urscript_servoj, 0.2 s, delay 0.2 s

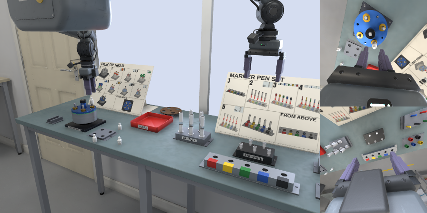R joints -44 121 17 102 -56 15 123, 434 -483 316, 0 0 -100, 0 -100 0, 94. L joints 49 67 -82 128 -75 -30 79, 281 294 179, 0 0 -100, 92 40 0, 32. Torso joints 655. Base. Camera -445 -729 496, 74 59 -32, 62 -79 -2
servoj([-0.7750, 2.1074, 0.3052, 1.7734, -0.9689, 0.2639, 2.1446]) # right
rq_move(0) # right
servoj([0.8571, 1.1689, -1.4236, 2.2256, -1.3004, -0.5258, 1.3749]) # left
rq_move(169) # left
set_torso([0.655])
set_base([0.000, 0.000, 0.0000])

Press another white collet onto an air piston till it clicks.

servoj([-0.7751, 2.1070, 0.3050, 1.7743, -0.9690, 0.2630, 2.1451]) # right
servoj([0.9307, 0.9505, -1.5729, 2.1252, -1.2864, -0.5815, 1.3981]) # left
set_base([0.000, 0.000, -0.0001])
